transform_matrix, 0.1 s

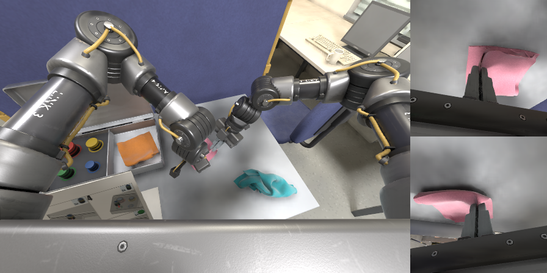R 439 -37 40, -21 49 -84, -76 -62 -18, 2. L 386 23 37, 28 -8 -96, 82 54 20, 3. Base. Head 0 56. Camera 121 0 597, 56 0 -83, 0 -100 0
right matrix: 0.615 -0.761 -0.207 0.439 -0.606 -0.624 0.493 -0.037 -0.504 -0.178 -0.845 0.040; gripper: 0.002
left matrix: -0.497 0.821 0.282 0.386 0.840 0.536 -0.082 0.023 -0.218 0.196 -0.956 0.037; gripper: 0.003
base: 0.000 0.000 0.000
head: -0.002 0.981

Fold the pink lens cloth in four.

right matrix: 0.571 -0.771 -0.281 0.438 -0.641 -0.633 0.434 -0.038 -0.513 -0.068 -0.856 0.028; gripper: 0.000
left matrix: -0.508 0.830 0.231 0.385 0.832 0.542 -0.115 0.021 -0.221 0.134 -0.966 0.026; gripper: 0.001
